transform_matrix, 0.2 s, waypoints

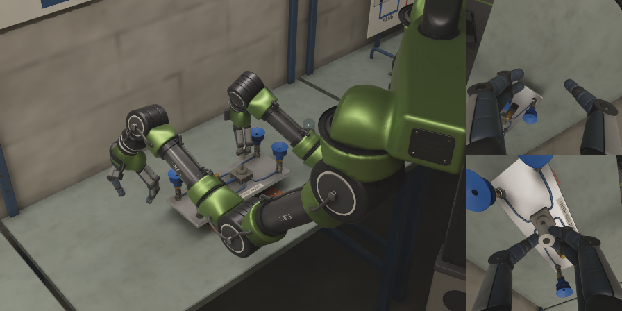R 568 -291 162, -4 4 -100, -67 74 6, 12, tips 0 -15 144, 12 15 146, -12 14 147. L 689 55 206, -7 -1 -100, 98 17 -7, 64, tips 0 41 145, 12 -40 146, -12 -40 146. Base. Camera -142 1070 1284, 38 -70 -60, -89 -46 -2
right matrix: -0.740 -0.671 -0.040 0.568 -0.673 0.739 0.043 -0.291 0.001 0.059 -0.998 0.162; gripper: 0.012; thumb: 0.000 -0.015 0.144; index: 0.012 0.015 0.146; middle: -0.012 0.014 0.147
left matrix: -0.175 0.982 -0.067 0.689 0.985 0.174 -0.014 0.055 -0.002 -0.068 -0.998 0.206; gripper: 0.064; thumb: 0.000 0.041 0.145; index: 0.012 -0.040 0.146; middle: -0.012 -0.040 0.146
base: 0.000 0.000 0.000

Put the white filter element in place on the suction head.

right matrix: -0.740 -0.672 -0.040 0.568 -0.673 0.739 0.042 -0.292 0.001 0.058 -0.998 0.130; gripper: 0.001; thumb: 0.000 -0.001 0.139; index: 0.012 0.005 0.143; middle: -0.012 0.001 0.142
left matrix: -0.175 0.982 -0.067 0.689 0.985 0.175 -0.014 0.054 -0.002 -0.068 -0.998 0.207
